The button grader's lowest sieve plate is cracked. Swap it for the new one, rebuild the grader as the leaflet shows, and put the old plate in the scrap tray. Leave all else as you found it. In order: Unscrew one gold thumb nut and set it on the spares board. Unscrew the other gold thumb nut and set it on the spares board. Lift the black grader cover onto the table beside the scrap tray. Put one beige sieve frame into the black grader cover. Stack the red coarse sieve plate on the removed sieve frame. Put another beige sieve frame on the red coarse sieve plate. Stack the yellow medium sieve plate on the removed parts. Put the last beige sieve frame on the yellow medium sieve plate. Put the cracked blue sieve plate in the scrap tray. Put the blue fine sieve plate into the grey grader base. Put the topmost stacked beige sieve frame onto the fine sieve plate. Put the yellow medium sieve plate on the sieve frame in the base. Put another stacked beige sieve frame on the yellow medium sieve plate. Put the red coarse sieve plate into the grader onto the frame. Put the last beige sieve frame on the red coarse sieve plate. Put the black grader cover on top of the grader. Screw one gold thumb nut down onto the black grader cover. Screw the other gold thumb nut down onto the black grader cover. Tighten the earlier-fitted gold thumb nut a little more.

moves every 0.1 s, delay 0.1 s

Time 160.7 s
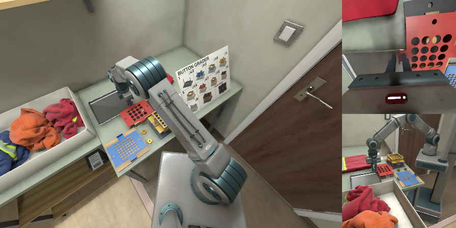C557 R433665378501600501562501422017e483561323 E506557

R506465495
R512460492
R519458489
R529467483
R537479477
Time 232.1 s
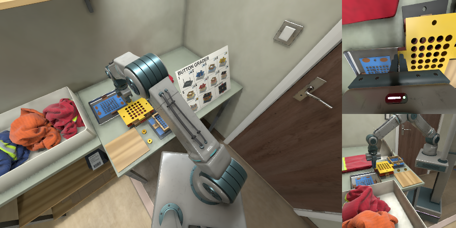C557 R433659378502600501562500422004e484559321 E506557

hold
R500497500
R501490499
R501481498
R502473498
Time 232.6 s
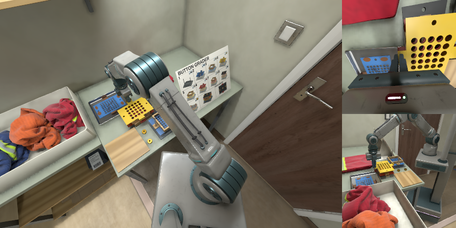C557 R434657378502600503562501422004e484557320 E506557

R503467500
R504463501
R509463500
R514467497499500500500
R524477494
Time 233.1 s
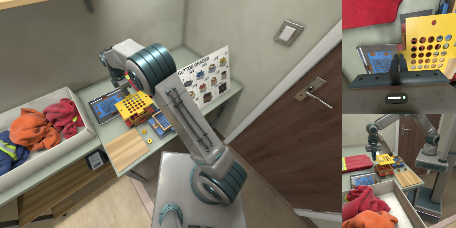C557 R436640377502600503562501422004e489550316 E506557

R533487491
R538495488
R538497487499500500500
R537498488
R537498489
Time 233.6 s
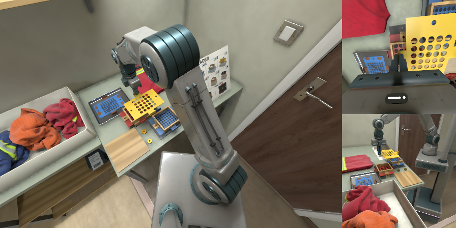C557 R453635372501600502562501422004e499538310 E506557

R537499490499500500500
R537499491
R535500492
R532501492
R526504492
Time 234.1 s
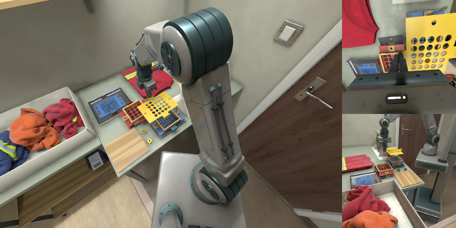C557 R472635368500600502562501422004e510530305 E506557

R520507494
R514508496
R510507497
R506503498
hold
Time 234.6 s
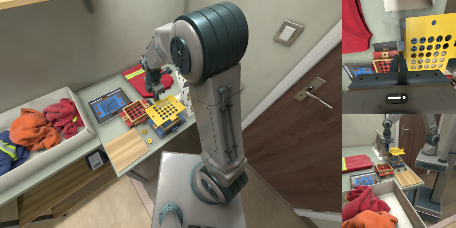C557 R480638365501600501562501422004e514528303 E506557

hold
hold
R501501501
R501503502
hold
R500500501
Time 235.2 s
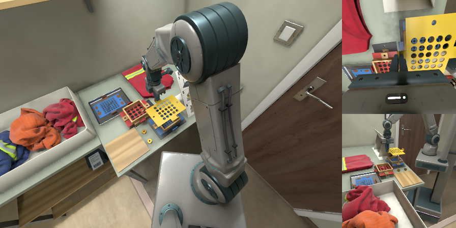C557 R481639366501600501562501422004e514528304 E506557

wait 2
R501500500
hold
R501501500
hold
R500501500
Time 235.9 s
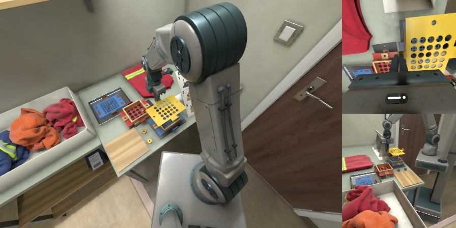C557 R481639366501600501562501422004e514528304 E506557

R500501500
R500502500
R500502499
R500502499
R500501499
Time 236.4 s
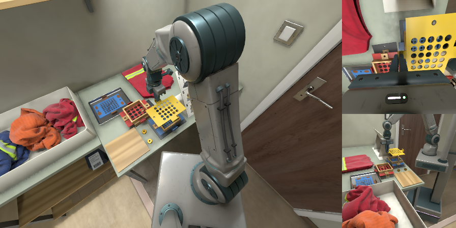C557 R481640366501600501562501422004e514528305 E506557

R501501500
R501502500
hold
hold
hold
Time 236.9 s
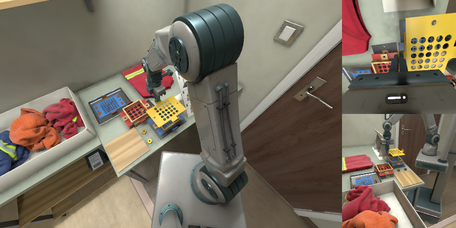C557 R481641366501600501562501422004e514529305 E506557

R500505500
R500510500
R499514500
R499514500
R500515501
R501515501
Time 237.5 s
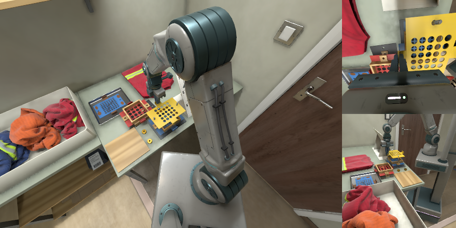C557 R481646366501600501562501422004e512530307 E506557

R501515501
R500515500
R500514500
R500514501
R500512500
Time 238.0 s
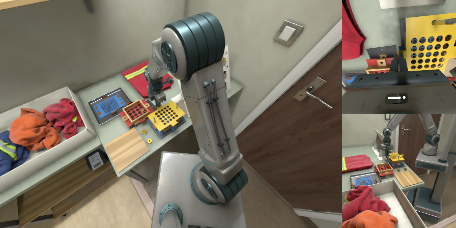C557 R481654366501600501562501422004e509533311 E506557

R499509500
hold
hold
hold
R500500500
R500501499
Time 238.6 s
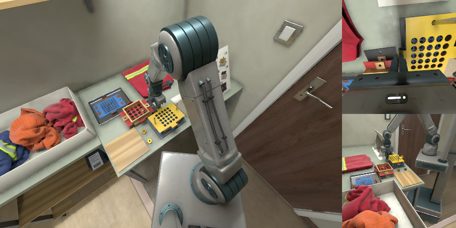C557 R481658366501600501562500422004e508535313 E506557

hold
hold
hold
R500500500500500500514
R500500500500500500513
hold
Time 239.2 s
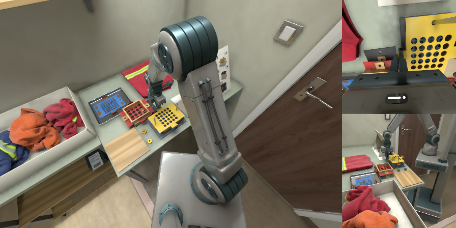C557 R481659366501600501562501422015e508535313 E506557

hold
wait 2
R501491499
R499483498
R492482494
R482487490
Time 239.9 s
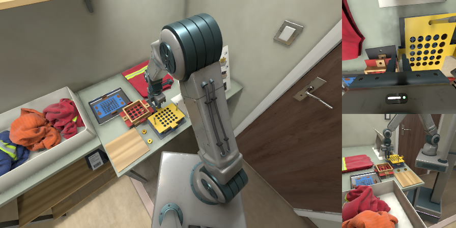C557 R480654365501600501562501422017e509534312 E506557

R471494486
R465498482
R463502479
R464505478
R470511482501500500500
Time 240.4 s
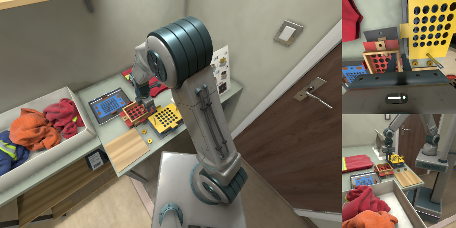C557 R464653357501600501562500422017e504533306 E506557

R477514487
R486514491
R492510494500500500500
R497506497
R499502499
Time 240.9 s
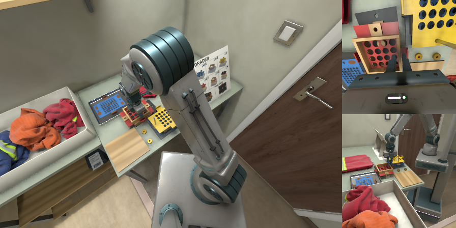C557 R455659351501600502562501422017e496537305 E506557

hold
hold
R500504499
R500509498
R500511498
R500510499500501500500e498505506
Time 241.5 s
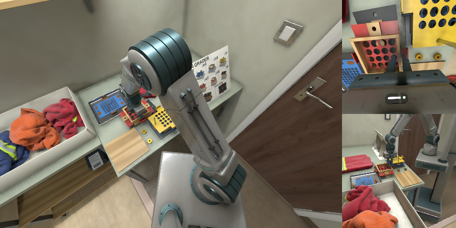C557 R455661350501600502562501422017e495538306 E506557

R500509499
R500508499
R500505499
hold
hold
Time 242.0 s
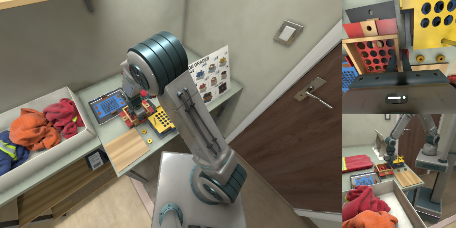C557 R455665350501600502562501421017e494540308 E506557

hold
R500500500500500500484
hold
hold
hold
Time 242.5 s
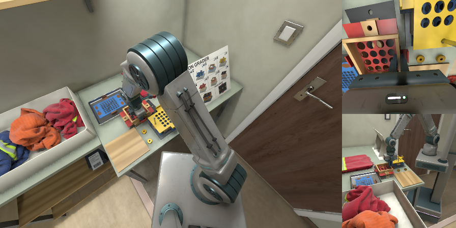C557 R455665350501600502562501421007e494540308 E506557

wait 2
R501494500
R501488501
R502480501
R502475500
R503468499
R504463499
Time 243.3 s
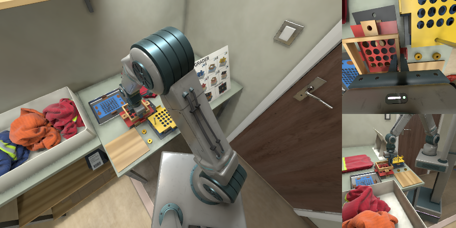C557 R456658350501600502562501421007e497536305 E506557

R507458499
R509457498
R516462497
R524469495
R534480492499500500500
